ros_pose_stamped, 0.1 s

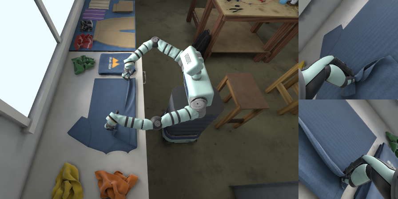R 620 -211 825, -41 0 -91, 91 1 -41, 1, tips 12 30 104, 18 43 105, 4 45 105. L 730 273 826, -34 0 -94, -94 -1 34, 0, tips 11 -31 104, 18 -41 104, 4 -43 105. Base. Camera 544 705 1932, -8 -53 -85, -100 6 6
right_pose: {position: {x: 0.6200, y: -0.2109, z: 0.8248}, orientation: {x: -0.688, y: -0.695, z: 0.147, w: 0.147}}
right_gripper: {position: 0.0007}
right_thumb: {thumb_x: 0.0124, thumb_y: 0.0303, thumb_z: 0.1044}
right_index: {index_x: 0.0181, index_y: 0.0428, index_z: 0.1051}
right_middle: {middle_x: 0.0040, middle_y: 0.0445, middle_z: 0.1051}
left_pose: {position: {x: 0.7295, y: 0.2732, z: 0.8260}, orientation: {x: 0.700, y: -0.693, z: -0.123, w: 0.123}}
left_gripper: {position: 0.0000}
left_thumb: {thumb_x: 0.0114, thumb_y: -0.0309, thumb_z: 0.1039}
left_index: {index_x: 0.0181, index_y: -0.0406, index_z: 0.1044}
left_middle: {middle_x: 0.0038, middle_y: -0.0428, middle_z: 0.1046}
base: {forward: 0.0000, left: 0.0000, turn_left: 0.000}

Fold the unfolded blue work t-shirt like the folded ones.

right_pose: {position: {x: 0.6201, y: -0.2110, z: 0.8247}, orientation: {x: -0.688, y: -0.695, z: 0.147, w: 0.147}}
right_gripper: {position: 0.0270}
right_thumb: {thumb_x: 0.0124, thumb_y: 0.0183, thumb_z: 0.1044}
right_index: {index_x: 0.0171, index_y: 0.0608, index_z: 0.1061}
right_middle: {middle_x: 0.0030, middle_y: 0.0585, middle_z: 0.1051}
left_pose: {position: {x: 0.7296, y: 0.2731, z: 0.8261}, orientation: {x: 0.700, y: -0.693, z: -0.123, w: 0.123}}
left_gripper: {position: 0.0265}
left_thumb: {thumb_x: 0.0124, thumb_y: -0.0179, thumb_z: 0.1039}
left_index: {index_x: 0.0181, index_y: -0.0586, index_z: 0.1054}
left_middle: {middle_x: 0.0038, middle_y: -0.0578, middle_z: 0.1046}
base: {forward: 0.0000, left: 0.0002, turn_left: 0.000}
